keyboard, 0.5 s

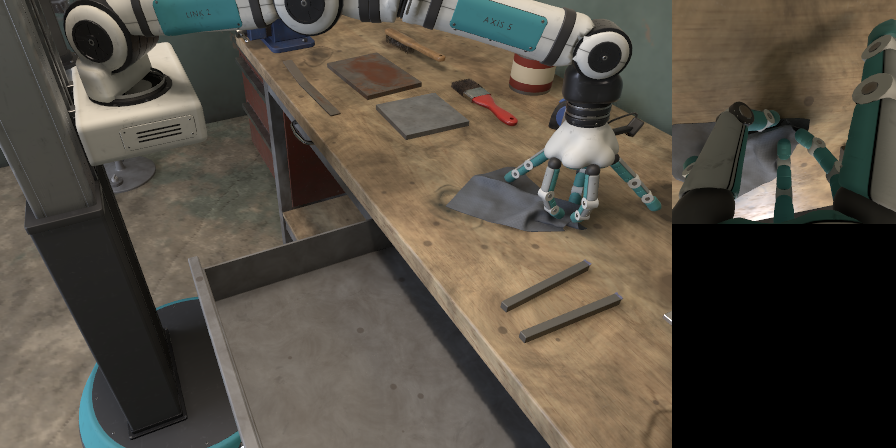R 369 526 672, 6 99 -13, -56 -7 -83, 28, tips 0 -22 145, 112 -36 130, 13 18 145, -13 18 146, -113 -37 129. Camera 702, -2 63 77, 100 3 0

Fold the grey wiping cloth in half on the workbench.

> a1 x8 thumb 0 9 -3 index -3 2 3 middle -4 -7 -3 ring 4 -6 -3 little 3 0 3
